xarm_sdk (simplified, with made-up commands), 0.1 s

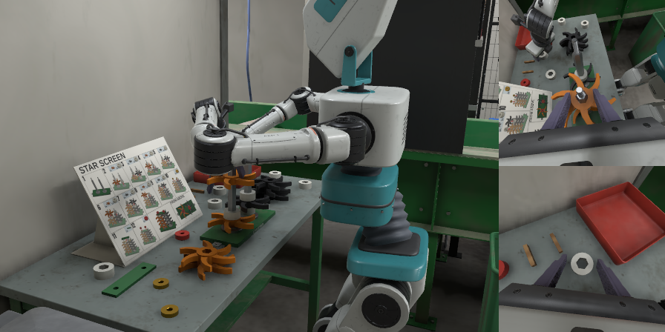R 619 -306 21, 43 -38 -82, -66 -75 0, 74. L 423 30 202, -3 -57 -82, -100 5 0, 55. Base. Camera -137 1348 630, 34 -90 -27, -93 -36 1
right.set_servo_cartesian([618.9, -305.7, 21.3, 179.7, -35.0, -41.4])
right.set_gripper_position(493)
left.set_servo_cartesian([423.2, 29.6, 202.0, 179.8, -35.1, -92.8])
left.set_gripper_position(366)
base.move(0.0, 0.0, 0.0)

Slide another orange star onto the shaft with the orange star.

right.set_servo_cartesian([618.8, -305.7, 21.3, 179.7, -34.9, -41.5])
left.set_servo_cartesian([424.0, 30.2, 158.0, 179.8, -35.1, -92.9])
left.set_gripper_position(302)
